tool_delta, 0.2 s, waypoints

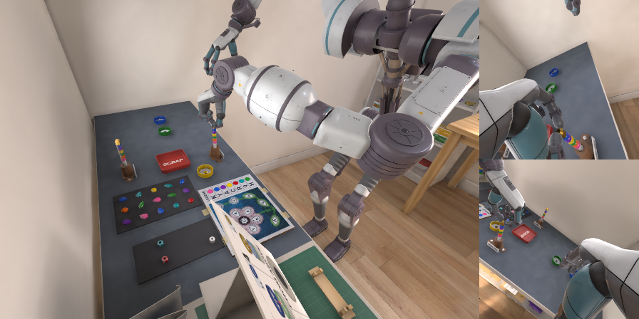R -63 295 1092, 0 100 0, -83 0 -55, 119, tips 21 -13 152, 30 130 154, 6 130 155. L -90 413 771, 0 100 0, 75 0 -66, 0, tips 20 -44 134, 32 -70 137, 9 -55 88. Base. Camera 557, 2 59 81, 100 -3 0

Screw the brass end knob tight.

R500500500 L500500502t499489497i501510496m500500500 B500500500
